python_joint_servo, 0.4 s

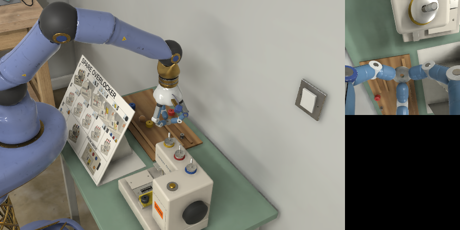R joints 75 38 50 99 -33 58 -139, 428 -296 228, 1 0 -100, -59 81 -1, 21, tips 0 -20 132, 16 9 133, -15 8 133. Torso joints 571. Base. Camera -288 -1024 1037, 57 56 -61, 72 -69 4
arm.servo_j([1.306, 0.665, 0.869, 1.733, -0.581, 1.014, -2.431])
arm.gripper.move(0.021)
arm.move_thumb(0.000, -0.020, 0.132)
arm.move_index(0.016, 0.009, 0.133)
arm.move_middle(-0.015, 0.008, 0.133)
torso.move(0.571)
base.move(0.000, 0.000, 0.000)

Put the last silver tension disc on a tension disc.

arm.servo_j([1.430, 0.675, 0.885, 1.541, -0.546, 1.184, -2.556])
arm.gripper.move(0.006)
arm.move_thumb(0.000, -0.015, 0.130)
arm.move_index(0.008, 0.004, 0.128)
arm.move_middle(-0.007, 0.004, 0.128)
